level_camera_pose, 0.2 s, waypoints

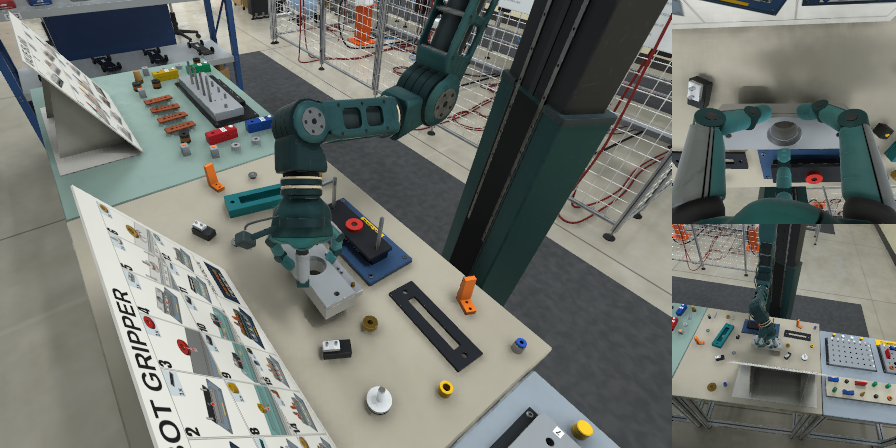R -38 489 408, -1 100 0, -7 0 100, 53, tips 0 -25 147, 22 13 148, -46 27 152. Base. Camera 551, 2 68 73, 100 -4 0
R491622352499600500493500600053t500500500i500500500m500500500 B500500500

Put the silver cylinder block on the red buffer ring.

R492616354500600500492500600038t500515493i476486485m550472477
